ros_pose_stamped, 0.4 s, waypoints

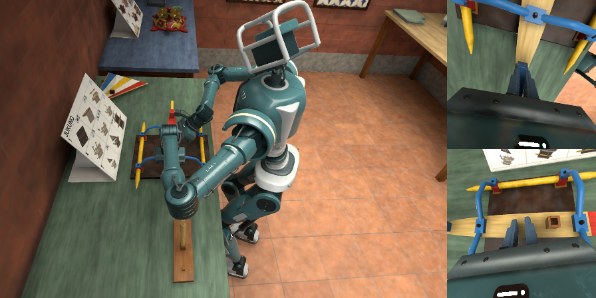R 398 101 94, 55 40 -74, 58 -81 0, 15. L 316 274 118, 0 1 -100, -90 -43 0, 9. Base. Camera -71 985 1062, 18 -69 -70, -94 -34 9
right_pose: {position: {x: 0.3981, y: 0.1006, z: 0.0941}, orientation: {x: -0.887, y: -0.284, z: -0.345, w: 0.112}}
right_gripper: {position: 0.0148}
left_pose: {position: {x: 0.3163, y: 0.2741, z: 0.1183}, orientation: {x: -0.846, y: 0.533, z: 0.002, w: 0.003}}
left_gripper: {position: 0.0091}
base: {forward: 0.0000, left: 0.0000, turn_left: 0.000}

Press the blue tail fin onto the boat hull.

right_pose: {position: {x: 0.3981, y: 0.1004, z: 0.0906}, orientation: {x: -0.888, y: -0.285, z: -0.343, w: 0.111}}
left_pose: {position: {x: 0.3164, y: 0.2740, z: 0.1170}, orientation: {x: -0.846, y: 0.534, z: 0.000, w: 0.000}}
left_gripper: {position: 0.0341}
